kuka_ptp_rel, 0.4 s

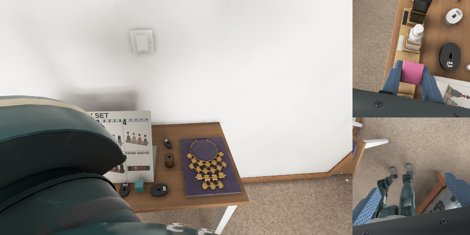R joints -21 137 35 115 -48 77 -137, 374 -245 461, 0 0 -100, 0 -100 0, 110. L joints 49 111 -130 108 -141 40 -9, -53 608 93, -36 38 -86, 72 69 0, 30. Torso joints 497. Base. Head 42 42. Camera 92 52 672, 55 50 -67, 67 -74 0

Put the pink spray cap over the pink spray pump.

R: PTP_REL {A1 -0.04, A2 -0.60, A3 -0.41, A4 -0.06, A5 -0.36, A6 0.01, A7 -0.45}
L: PTP_REL {A1 -2.06, A2 4.07, A3 4.10, A4 3.42, A5 1.22, A6 1.75, A7 -3.27}
L: GRIP(0.2)
